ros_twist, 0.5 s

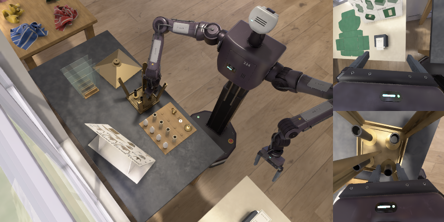R 346 -439 78, 1 -17 -99, -100 -9 0, 43. L 450 424 398, 41 22 -88, -27 -90 -35, 110. Base. Camera 1126 221 1725, -40 -26 -88, -64 77 7

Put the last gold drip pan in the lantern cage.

right_twist: {linear: {x: 0.000, y: 0.000, z: -0.061}, angular: {x: -0.01, y: 0.00, z: 0.00}}
right_gripper: {position: 0.058}
left_twist: {linear: {x: 0.000, y: 0.000, z: 0.000}, angular: {x: 0.00, y: 0.00, z: 0.00}}
left_gripper: {position: 0.110}
cmd_vel: {linear: {x: 0.000, y: 0.000}, angular: {z: 0.000}}
